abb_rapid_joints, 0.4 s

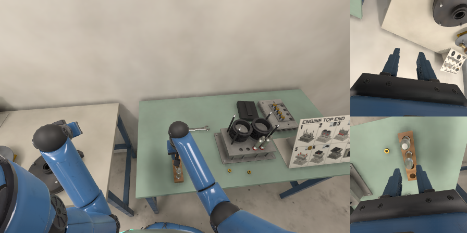R joints -37 17 91 0 -108 21, 447 56 175, 0 0 -100, -27 96 0, 34. L joints 40 0 142 0 -100 0, 393 479 368, 51 43 -74, -64 77 0, 40. Torso joints 845. Base. Camera 105 12 924, 61 10 -79, 17 -99 0
T_ROB_R: MoveAbsJ [-36.7,17.3,91.0,-0.3,-108.2,20.7], vmax, fine, tool0;
T_ROB_R: g_MoveTo 33.9;
T_ROB_L: MoveAbsJ [40.1,-0.4,142.4,-0.1,-99.9,-0.2], vmax, fine, tool0;
T_ROB_L: g_MoveTo 39.8;
Set_torso [845.2];
Set_base [0.0,0.0,0.0];

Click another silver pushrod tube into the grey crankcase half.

T_ROB_R: MoveAbsJ [-36.6,17.4,88.2,0.0,-106.0,21.2], vmax, fine, tool0;
T_ROB_L: MoveAbsJ [40.1,-0.4,142.3,-0.1,-99.9,-0.1], vmax, fine, tool0;
Set_base [0.0,-0.1,0.0];
